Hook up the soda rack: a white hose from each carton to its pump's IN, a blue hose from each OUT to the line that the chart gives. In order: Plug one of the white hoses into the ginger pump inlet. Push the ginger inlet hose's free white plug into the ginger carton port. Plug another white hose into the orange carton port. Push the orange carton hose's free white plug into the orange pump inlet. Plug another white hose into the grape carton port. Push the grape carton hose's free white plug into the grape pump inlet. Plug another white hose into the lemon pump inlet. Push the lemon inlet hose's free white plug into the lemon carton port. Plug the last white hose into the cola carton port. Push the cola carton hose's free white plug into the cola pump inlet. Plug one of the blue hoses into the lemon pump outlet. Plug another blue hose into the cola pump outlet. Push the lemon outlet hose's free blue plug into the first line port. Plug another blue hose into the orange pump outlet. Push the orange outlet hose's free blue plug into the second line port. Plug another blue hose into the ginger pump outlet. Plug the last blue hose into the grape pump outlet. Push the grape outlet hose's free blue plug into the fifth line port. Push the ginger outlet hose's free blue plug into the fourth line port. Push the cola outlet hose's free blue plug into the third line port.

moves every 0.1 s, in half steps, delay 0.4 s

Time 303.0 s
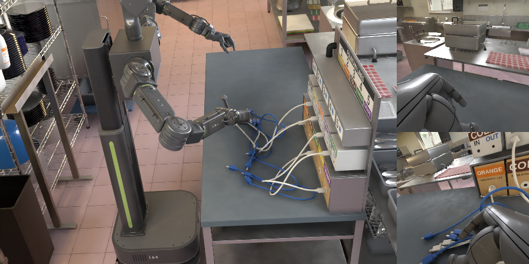C534 R521769679485555583599511510015t513520604i513559605m506536562r492534555l482533550e459722583 L518739785541576450422500437017t513481604i513440605m505463562r492466556l482467550e419681826

R493532529493486491500
hold
hold
hold
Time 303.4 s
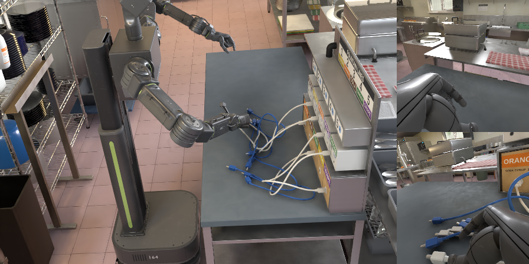C534 R519781689478561576596502527015t513520604i513559605m506536562r492534555l482533550e468726591 L518739785541576450422500437017t513481604i513440605m505463562r492466556l482467550e419681826

R498500500
hold
hold
R496502504500498500500
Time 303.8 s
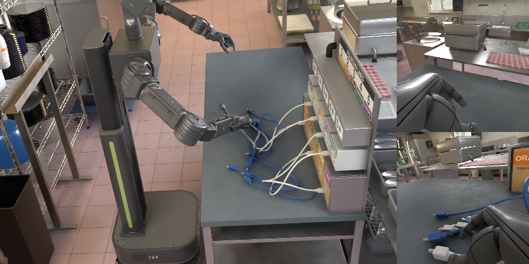C534 R519785692476564573595500531015t513520604i513559605m506536562r492534555l482533550e472727594 L518739785541576450422500437017t513481604i513440605m505463562r492466556l482467550e419681826

R495504511502496498500
R490510521t500501500
R489514527502494496500
R488518532
R489522529500494496500
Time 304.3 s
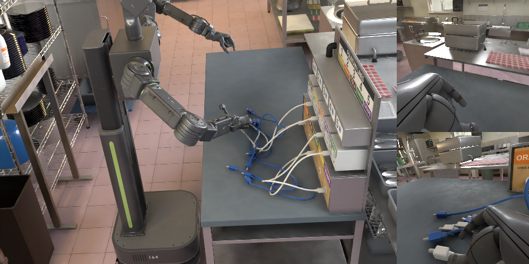C534 R519785692476564573595500532015t513520604i513559605m506536562r492534555l482533550e472727595 L518739785541576450422500437017t513481604i513440605m505463562r492466556l482467550e419681826

R491524525
R492526519
R493524513
R495518509
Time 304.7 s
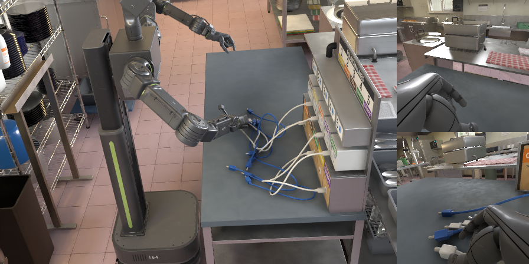C534 R517787697475564573594498534014t513520604i513559605m506536562r492534555l482533550e473729597 L518739785540576450422500437017t513481604i513440605m505463562r492466556l482467550e419681826

R496512504
hold
Rl500500501
hold
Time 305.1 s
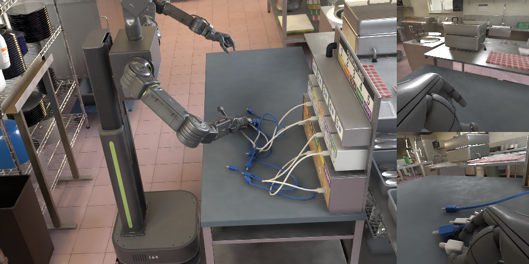C534 R516791700474564572593497536014t513520604i513559605m506536562r492534555l482533550e473733600 L518739785540576450422500437017t513481604i513440605m505463562r492466556l482467550e419681826

hold
R498500500502500500500
hold
Rl500499501
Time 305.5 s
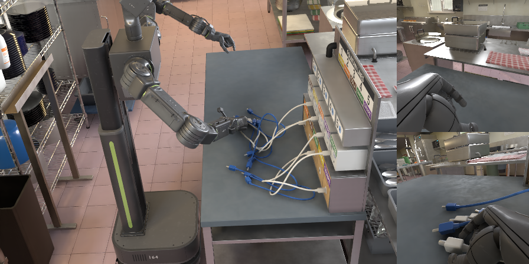C534 R516793700474565572593497536014t513520604i513559605m506536562r492534555l482533550e473735601 L518739785541576450422500437017t513481604i513440605m505463562r492466556l482467550e419681826

Rt500502500i500497500
Rt500504500i500495500l500500501
Ri500495500l500501500
Rt500504500i500495500
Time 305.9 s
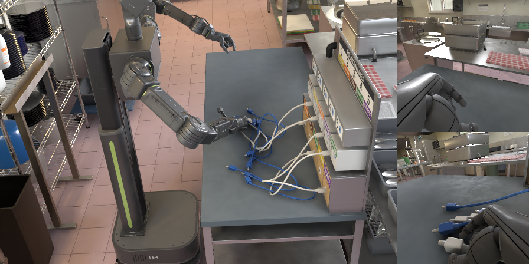C534 R516793700475564572593497536014t513520604i513559605m506536562r492534555l482533550e473735601 L518739785541576450422500437017t513481604i513440605m505463562r492466556l482467550e419681826

Ri500495500
Rt499503500i500495500
Rt500504499i501494498
Rt501516495i503483494m500500498r500500498l500500499
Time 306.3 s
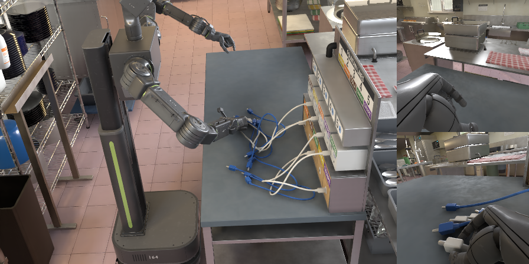C534 R516793700475564572593497536009t513524604i513554605m506536562r492534555l482533550e473735601 L518739785541576450422500437017t513481604i513440605m505463562r492466556l482467550e419681826

Rt503526490i505474488m500500497l500500498
Rt503528488i505472486r500500497
Ri505473486m500500497l500500498
Rm500500497r500500498l500500498
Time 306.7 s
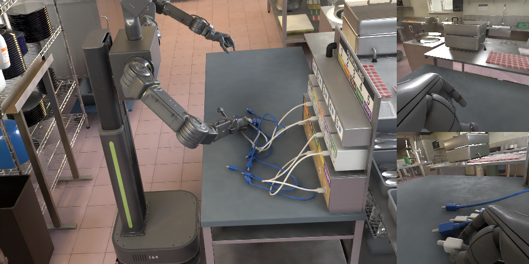C534 R516793700475564572593497536006t513525604i513551605m506536562r492534555l483533550e473735601 L518739785541576450422500437017t513481604i513440605m505463562r492466556l482467550e419681826

Rt502521492i503480491r500500498
Rt502520493m500500497r500500498l500500498
Rr500500498
R498496498t501514496i501486495m500500497r500500498l500501498
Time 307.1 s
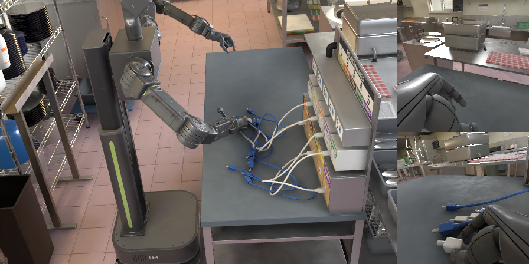C534 R516793700474564572593497536004t513526604i514550605m506536559r492534552l482533547e473735601 L518739785540576450422500437017t513481604i513440605m505463562r492466556l482467550e419681826

R500484496r500501498
R501466492m500501498l500501498
R502442484500502502500r500501499e501466476
R503426473500506502500
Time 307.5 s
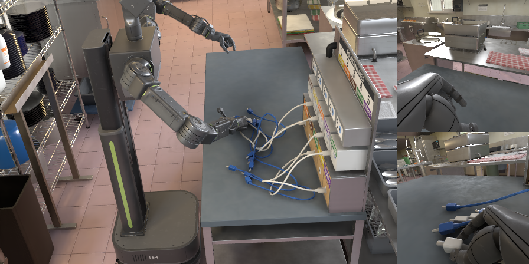C534 R516793700474564572593497536004t513526604i514550605m506537555r492534550l482533545e473735601 L518739785541576450422500437017t513481604i513440605m505463562r492466556l482467550e419681826

R502426462500510504500
R500434452501518508500t502517494i503483493r499501499l500501500
R497452442501524512500t502520493i504480492
R494466434502532514500t502523491i504478490
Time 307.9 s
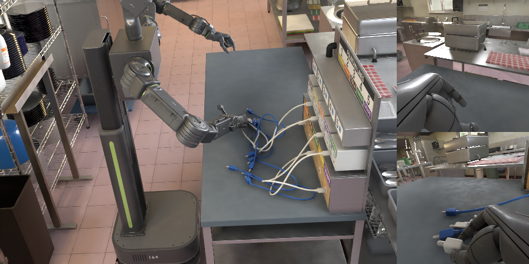C534 R517787699475564573594498535005t512525605i513550606m506537553r492535548l482535543e473733599 L518739785540576450422500437017t513481604i513440605m505463562r492466556l482467550e419681826

R493474426502536516500t503525490i505476489
R495478422502538518500t503528488i505473486
R495482420502540518500t504529487i506472485
R493484420502540518500
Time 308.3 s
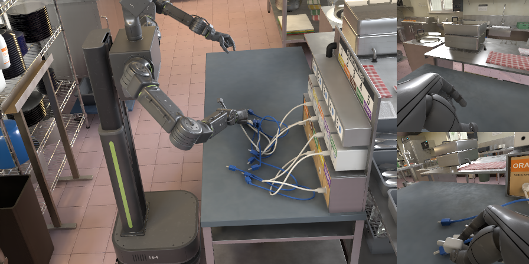C534 R517777691479563575597502525005t512526605i513550606m506538553r491536547l482535543e467730592 L518739785540576449422500437017t513481604i513440605m505463562r492466556l482467550e419681826

R493486422502540518500
R495486422502540518500
R495484422502540516500e454472467
R493482422502540516500t504525490i505475488
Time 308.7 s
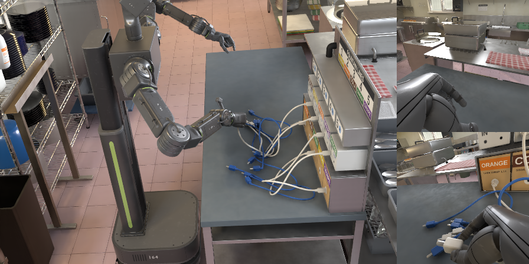C534 R517774680489561579599511505005t512526604i513549605m506538553r491536547l482536543e457730585 L518739785540576449422500437017t513481604i513440605m505463562r492466556l482467550e419681826

R493482420502540518500t503523491i504478490r500501499
R493484420502540518500t503525490i505476489
R495486422502540518500t503527488i505473486
R495488424502540516500t503529487i505472485
